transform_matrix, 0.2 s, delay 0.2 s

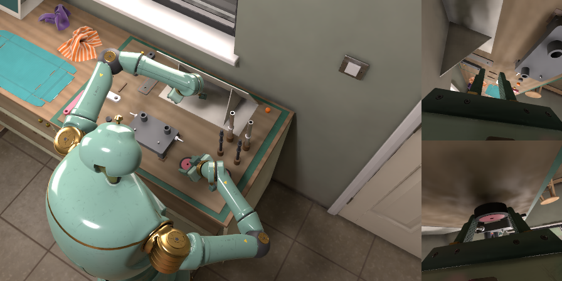R 391 37 846, -6 70 -71, -100 -8 0, 67. L 528 268 989, 3 59 -80, -95 -25 -21, 30. Base. Camera -4 -502 2248, 34 35 -88, 72 -69 0
right matrix: 0.056 -0.997 -0.060 0.391 -0.705 -0.082 0.705 0.037 -0.707 0.003 -0.707 0.846; gripper: 0.067
left matrix: 0.325 -0.945 0.025 0.528 -0.766 -0.247 0.594 0.268 -0.555 -0.212 -0.804 0.989; gripper: 0.030
base: 0.000 0.000 0.000

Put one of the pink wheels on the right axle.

right matrix: 0.056 -0.997 -0.061 0.392 -0.704 -0.083 0.705 0.037 -0.708 0.003 -0.706 0.871; gripper: 0.057
left matrix: 0.325 -0.946 0.025 0.528 -0.766 -0.247 0.594 0.268 -0.555 -0.212 -0.804 0.989
